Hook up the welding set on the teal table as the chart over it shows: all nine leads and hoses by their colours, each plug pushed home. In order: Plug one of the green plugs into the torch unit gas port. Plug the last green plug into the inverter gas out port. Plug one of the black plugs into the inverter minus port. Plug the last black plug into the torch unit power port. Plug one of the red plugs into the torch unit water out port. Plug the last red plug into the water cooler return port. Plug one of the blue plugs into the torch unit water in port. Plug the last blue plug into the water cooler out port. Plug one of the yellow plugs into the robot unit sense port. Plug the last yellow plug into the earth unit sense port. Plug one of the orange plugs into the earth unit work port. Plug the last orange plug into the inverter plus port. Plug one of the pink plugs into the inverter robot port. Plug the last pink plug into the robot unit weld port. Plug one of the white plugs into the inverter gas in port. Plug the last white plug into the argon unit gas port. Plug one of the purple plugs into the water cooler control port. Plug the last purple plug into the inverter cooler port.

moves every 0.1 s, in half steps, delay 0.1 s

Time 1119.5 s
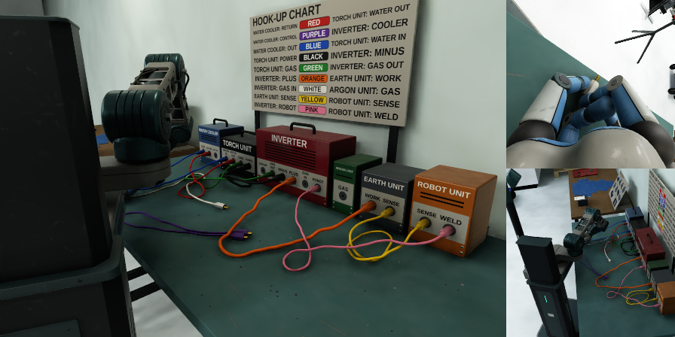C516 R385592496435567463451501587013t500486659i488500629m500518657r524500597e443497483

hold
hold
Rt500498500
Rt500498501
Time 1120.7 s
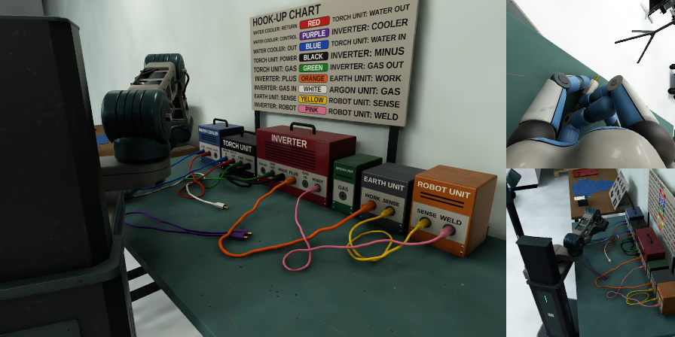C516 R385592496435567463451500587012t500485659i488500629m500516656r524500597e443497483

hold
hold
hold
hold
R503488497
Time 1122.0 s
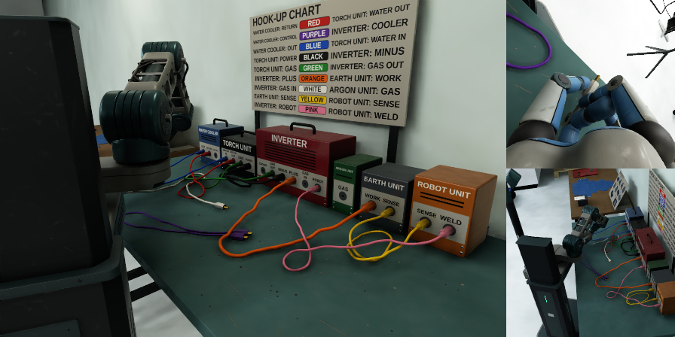C516 R395585488449572454433500574012t500486658i488500629m500517657r524500597e444489476

R542494471509466492500
R541494472509466492500
R541496472509466492500
R544494472509468492500
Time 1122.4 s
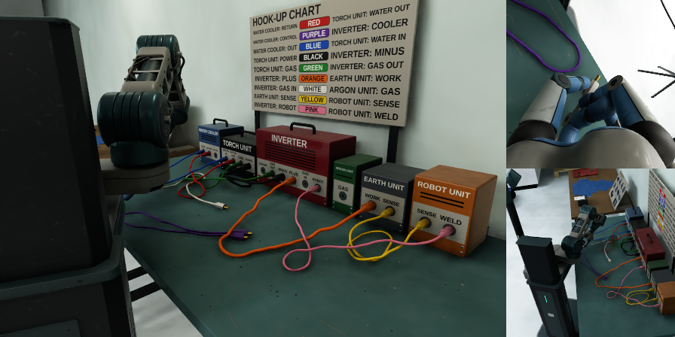C516 R405584481466579448415499553012t500486658i488500629m500517657r524500597e442485468

R547494472508472494500
R551494473505478497500
R552494474501482499500
R543494479500476497500
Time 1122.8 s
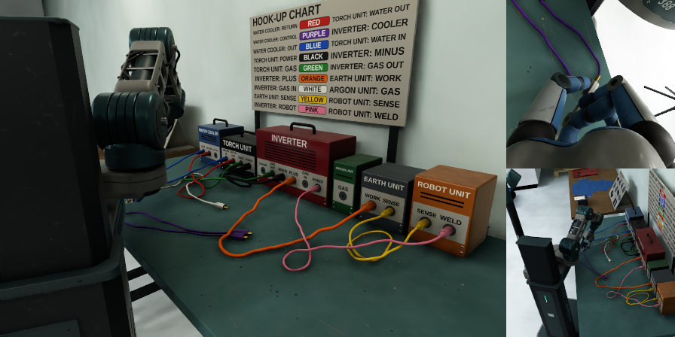C516 R416583476478582447407499537012t500486658i488500629m500517657r524500597e443482460

R532496485500466497500e483504480
R526498489501456499500
R528500487501452499500
R530502487501448499500
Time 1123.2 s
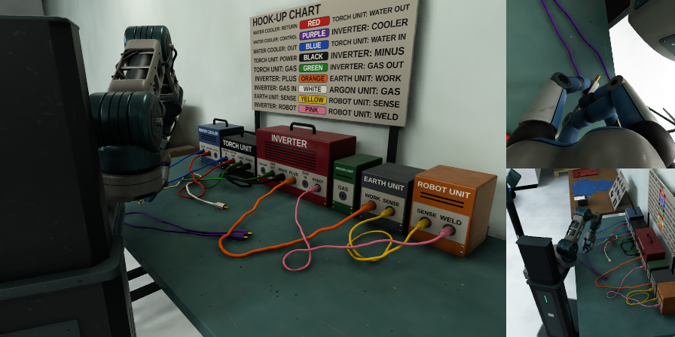C516 R424582472492582444401499512012t500486658i488500629m500517657r524500597e439483455

R532502485500444497500
R534500482500440497500
R536500484500438497500
R536502487503442497500
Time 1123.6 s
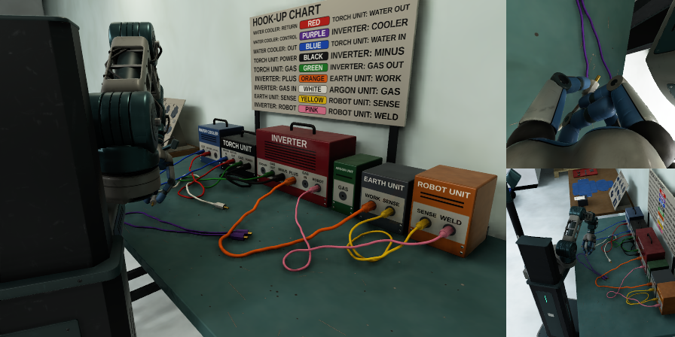C516 R430582469511582444402499479012t500486658i488500629m500517657r524500597e433481453

R533502487503444497500
R530502487501448496500e471480488
R529504488500454497500e477484490
R532504491500460497500e487480494
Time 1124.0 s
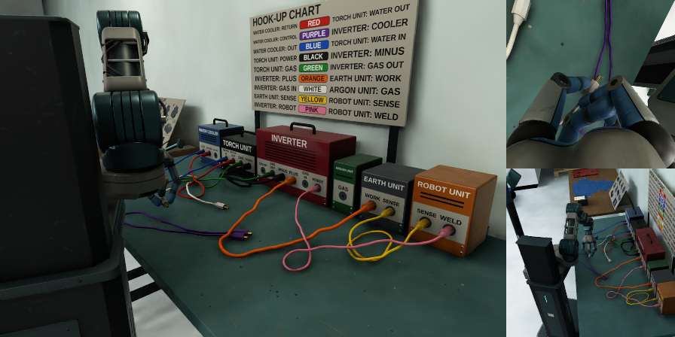C516 R438583467532582453418499443012t500486658i488500629m500517657r524500597e427475451

R539504489501468499500
R550506489500478497500
R563508486497486495500
R570510490492484491500
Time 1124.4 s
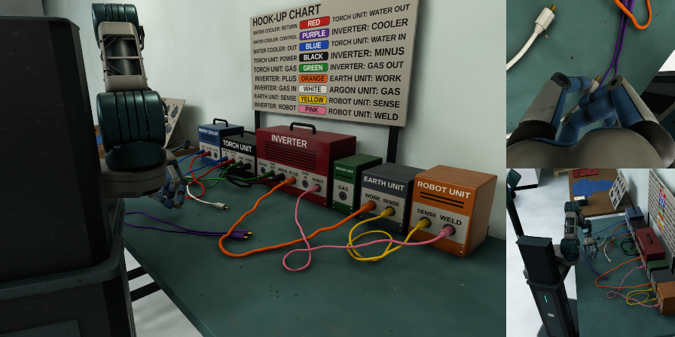C516 R448584464543582462434500425012t500486658i488500629m500517657r524500597e427472451

R572510494489478485500
R569510495489476482500
R565512493491476484500e489526525
R556516494492478485500e490532520
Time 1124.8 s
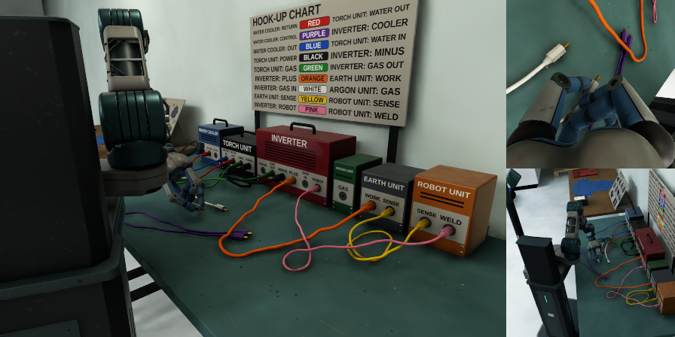C516 R462586463554575462443499418012t500486658i488500629m500517657r524500597e427475456

R549518493494480486500
R539520495495482488500
R531520495497486489500
R521520495498492493500
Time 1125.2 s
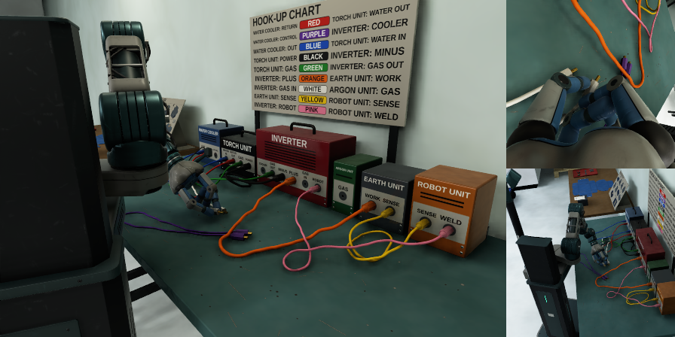C516 R473589462566568467455499410012t500486658i488500629m500517657r524500597e425480460

R512516495
R507510495t500500499
Rt500501499
Rt500502498
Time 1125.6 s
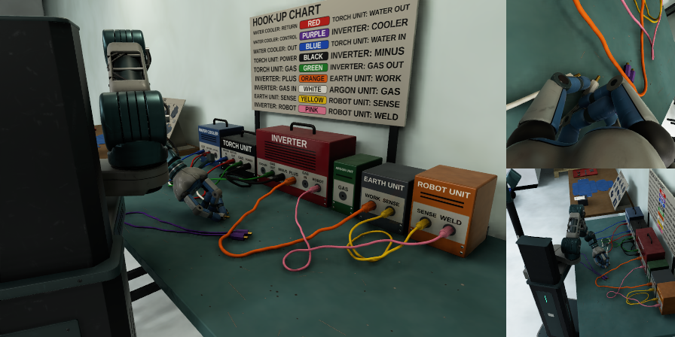C516 R476592461569565468459500409012t500485658i488500629m500516657r524500597e425484463

Rt500506497m500492496
Rt500509496
Rt500511495
hold
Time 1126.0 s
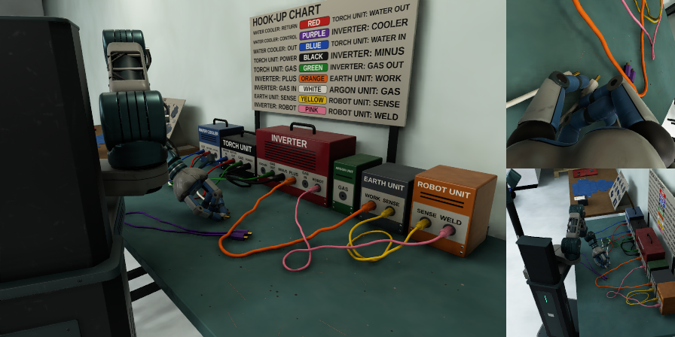C516 R476592461569565469459500409012t500484658i488500629m500515656r524500597e425484462

Rt500493500m500505500
Rt500492499m500505500
Rt500493498m500505499
Rt500494500m500505500
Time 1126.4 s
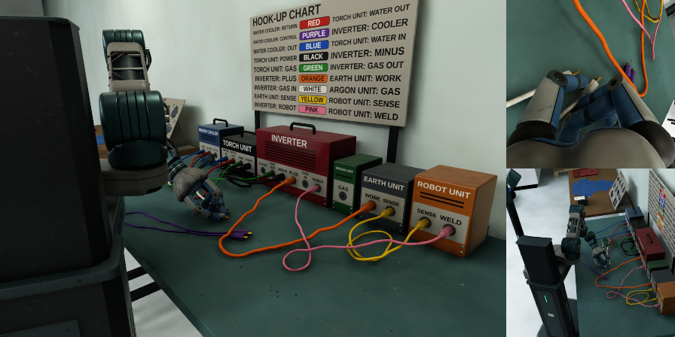C516 R476592461569565469459500409021t500478657i488500629m500519656r524500597e425484462

Rt500498501m500504500
Rt500501501m500502501
hold
Rt500502500
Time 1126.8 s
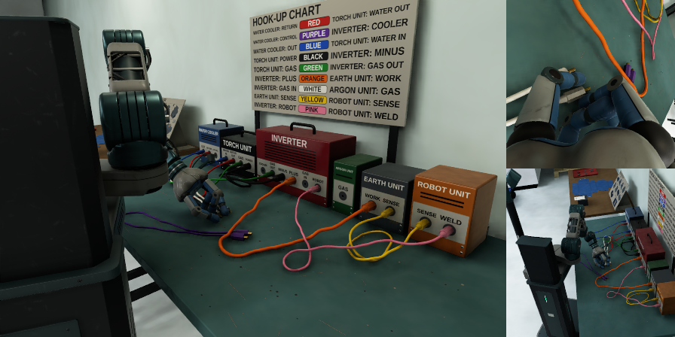C516 R476592461569565469459500409027t500476657i488500629m500523656r524500597e425484462

hold
Rm500499501
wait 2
R490488505
R481474510
R472462513503500503500e492462488
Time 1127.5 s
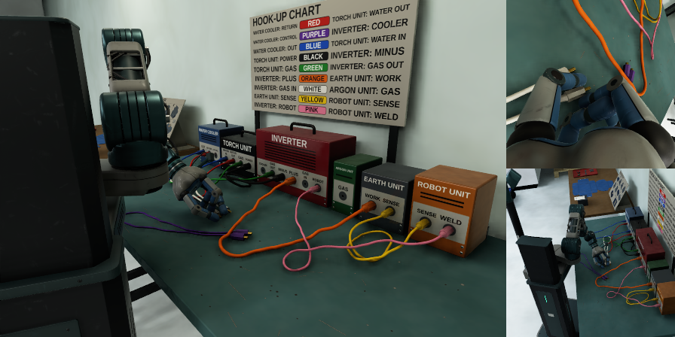C516 R474590462569565469459500409025t500478657i488500629m500522657r524500597e424482461

R470452513503500505500
R470444513503500508500
R470440513503500511500
R472438513503500511500
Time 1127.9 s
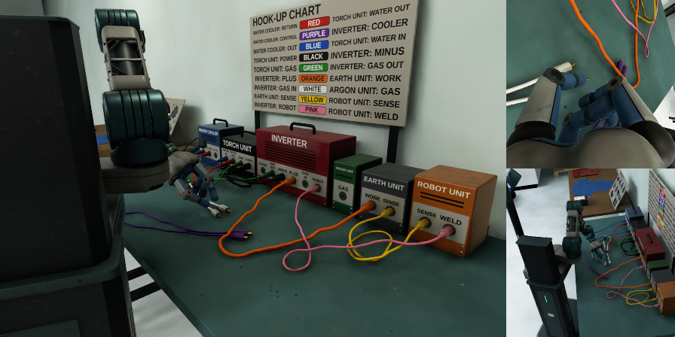C516 R468580464566569471459501409025t500478657i488500629m500522657r524500597e424474457

R477440511505500510500
R481444510503502508500
R486448506502502507500
R490454505500500506500
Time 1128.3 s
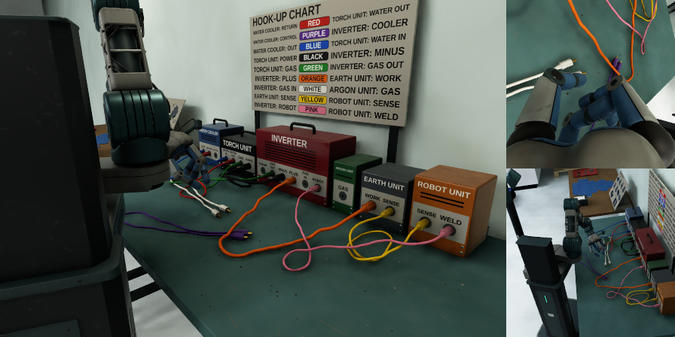C516 R463567466560575473459500409025t500478657i488500629m500522657r524500597e429462445

R495464503500500503500
R499478501
R500492500500500500500
hold
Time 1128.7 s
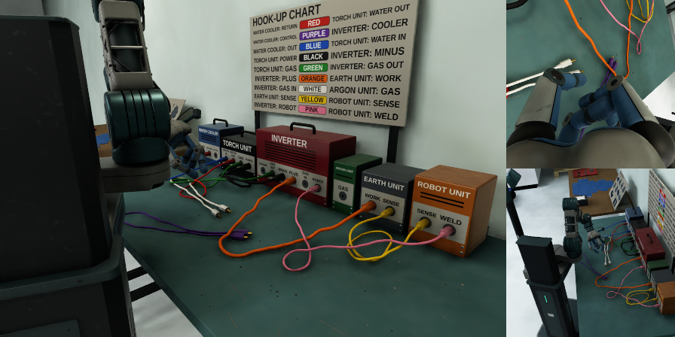C516 R462562467559577474459500409025t500478657i488500629m500522657r524500597e431460441

hold
hold
hold
R500500503501504499500
R502500507504508498500
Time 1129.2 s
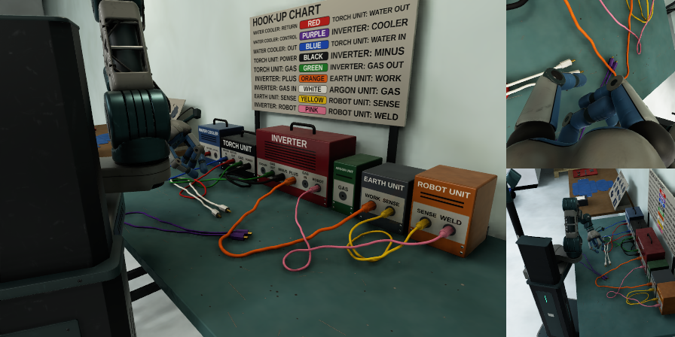C516 R463562467559576474459500409025t500478657i488500629m500522657r524500597e431460441

R503500511508512497500
R505502515512516495500
R505502518515520492500e499500526
R506500524516526491500e499498528
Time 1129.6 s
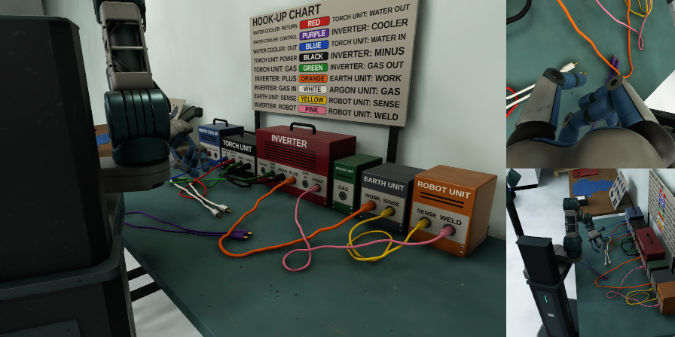C516 R464562470559576473448509415025t500478657i488500629m500522657r524500597e431460445

R507500528521530489500e497502530
R510500531525536487500e498504533
R509502535529540486500e496504537
R511502539530544484500e495506541
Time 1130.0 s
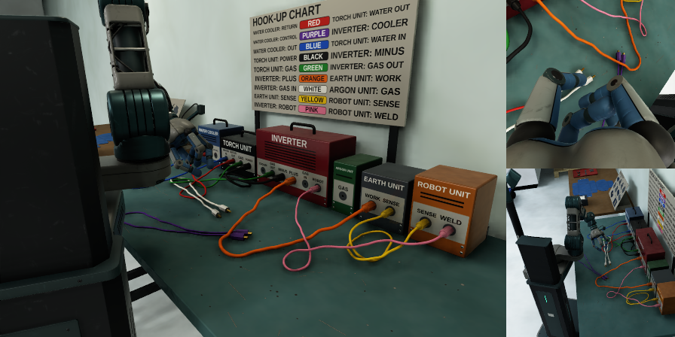C516 R465562476558576471430528434025t500478657i488500629m500522657r524500597e430461452

R511502539533548481500e495508544
R511502542536552481500e494506548
R511502545538556478500e493508550
R511502548541560475500e492510554
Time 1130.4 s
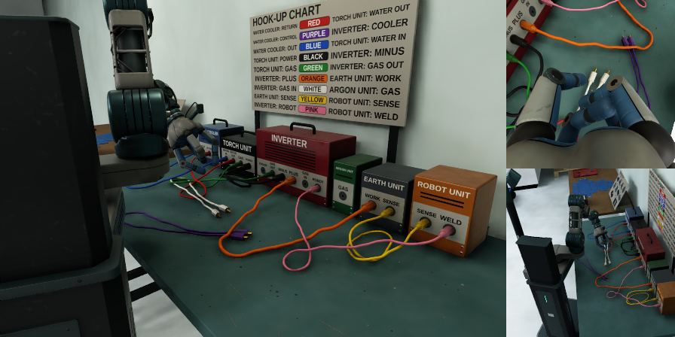C516 R467563484557576469419548467025t500478657i488500629m500522657r524500597e430462459

R511502545542562473500e489510554
R510502546545566470500e489510554
R508502545546568469500e486512555
R510500543548572467500e485510556
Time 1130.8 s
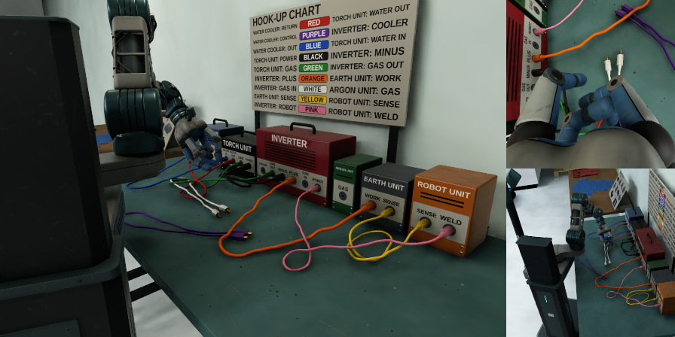C516 R470563493557575466428565522025t500478657i488500629m500522657r524500597e428464470

R508502542549574466500e485512556
R508502539550576462500e483512555
R506504535552576460500e480514552
R505504531553578459500e479514551
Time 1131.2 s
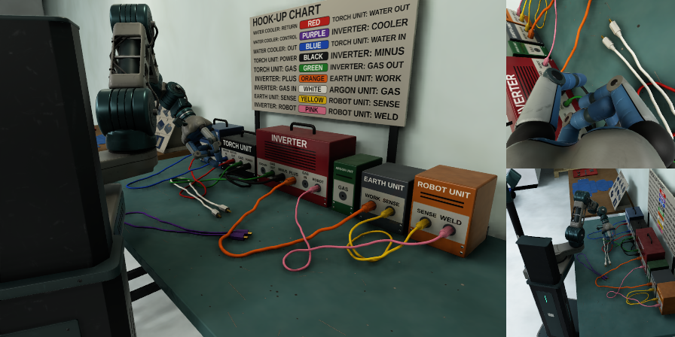C516 R471564502556573461479558579025t500478657i488500629m500522657r524500597e424467485

R504502525553580456500e477514547
R502502518551580455500e477514544
R501502514553580453500e478516540
R499502510553582453500e478516534
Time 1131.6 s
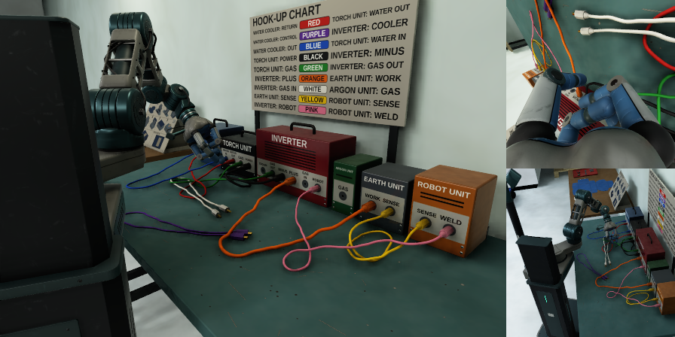C516 R472564506555571456536528589025t500478657i488500629m500522657r524500597e420470492

R500502503552582450500e478516531
R498504496551580449500e476516527
R498504487549578448500
R496502483548578446500e477518517
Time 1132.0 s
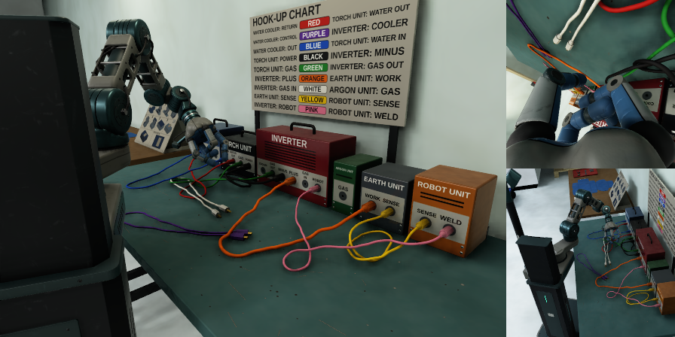C516 R472565506552569451581477554025t500478657i488500629m500522657r524500597e416473498

R496504483548578446500e474522514
R491506486549576445500e472522510
R492508491549570445500e475522507
R493510493548568446500e475524504
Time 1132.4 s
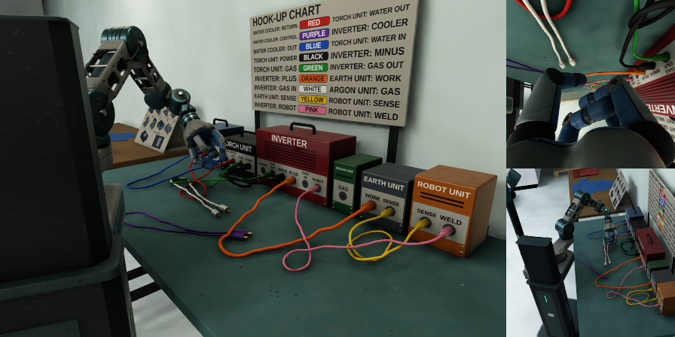C516 R470566503550568446577437492025t500478657i488500629m500522657r524500597e411477501

R491510495547564448500e475526501
R491510492545562449500e476526497
R494510486542560449500e478524494
R493510483541558451500e480522490
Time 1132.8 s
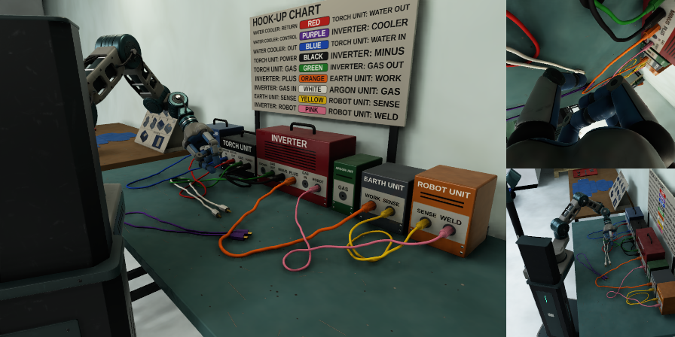C516 R469568501550567445534426441025t500478657i488500629m500522657r524500597e406482501

R495510482538554454500e481522488
R497508479539552457500e484522485
R499508477534550458500e486520485
R499508477532546461500e488520484
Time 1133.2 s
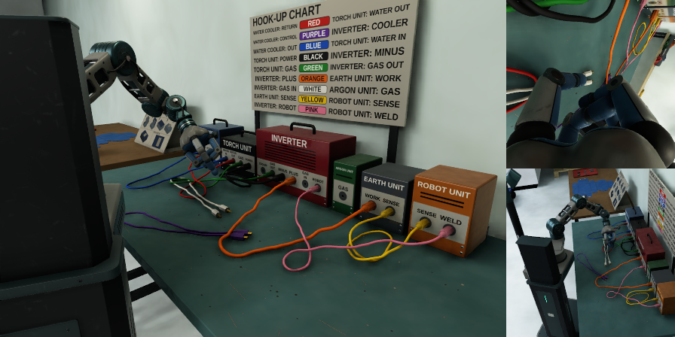C516 R468570497549566444484444419025t500478657i488500629m500522657r524500597e402487499

R499508477530542463500e488518484
R500506476528540466500e490516481
R502506477525536469500e492516485
R503506479521532473500e495516485
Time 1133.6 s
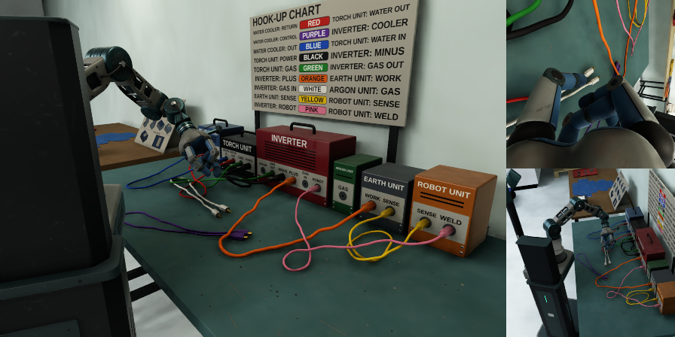C516 R468572492549566442444473422025t500478657i488500629m500522657r524500597e400492494

R502504480518528476500e494512486
R502506480516524479500
R502504486514520481500
R502502489510516485500
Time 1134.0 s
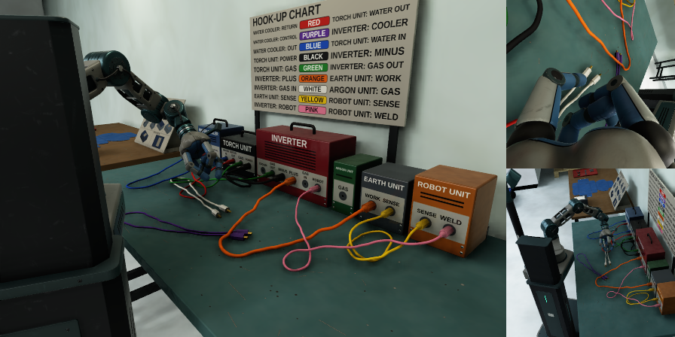C516 R468573488549565442429491430025t500478657i488500629m500522657r524500597e399494492

R501502490509512490500
R500502494505508494500
R500500497503504497500
hold
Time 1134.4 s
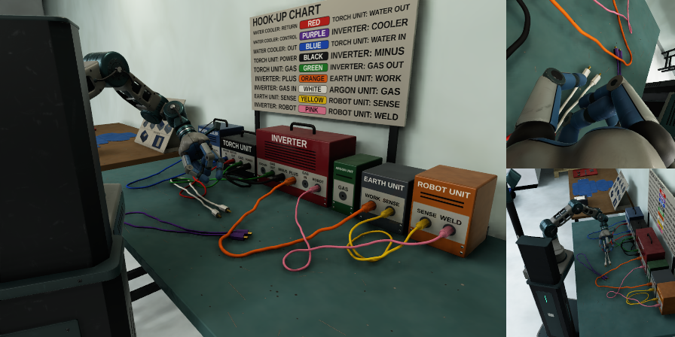C516 R469573487548565442423500436025t500478657i488500629m500522657r524500597e399494491

hold
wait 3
R500494500
R500492500
R500494500
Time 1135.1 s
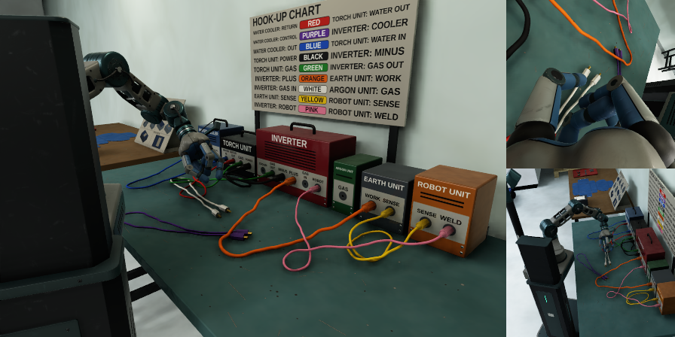C516 R469573487549565442423500436025t500478657i488500629m500522657r524500597e399494491

hold
hold
R511504488
R523512475
